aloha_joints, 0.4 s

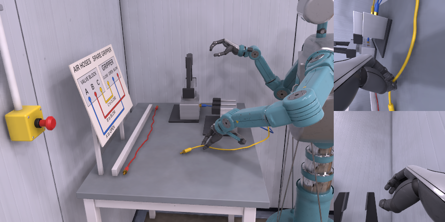R joints 27 16 -2 130 20 -48 43, 556 -189 1212, 75 57 -34, 59 -35 73, 26, tips 15 26 125, 21 67 126, 4 67 125. L joints 61 78 -82 111 82 -19 -62, 478 323 905, 57 13 -81, -21 98 0, 0, tips 15 -41 125, 21 -50 125, 4 -53 126. Torso joints 333. Base. Camera 198 1455 1520, 34 -87 -36, -94 -35 -5
[1.070, 1.365, -1.439, 1.941, 1.436, -0.329, -1.079, 0.00, 0.015, -0.041, 0.125, 0.021, -0.050, 0.125, 0.004, -0.053, 0.126, 0.470, 0.285, -0.028, 2.266, 0.356, -0.836, 0.746, 0.27, 0.015, 0.026, 0.125, 0.021, 0.067, 0.126, 0.004, 0.067, 0.125, 0.333, 0.000, 0.000, 0.000]

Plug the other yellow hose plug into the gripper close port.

[1.067, 1.362, -1.441, 1.935, 1.448, -0.326, -1.097, 0.00, 0.017, -0.060, 0.118, 0.020, -0.038, 0.120, 0.005, -0.046, 0.123, 0.470, 0.285, -0.028, 2.266, 0.356, -0.836, 0.746, 0.27, 0.015, 0.026, 0.125, 0.021, 0.067, 0.126, 0.004, 0.067, 0.125, 0.333, 0.000, 0.000, 0.000]
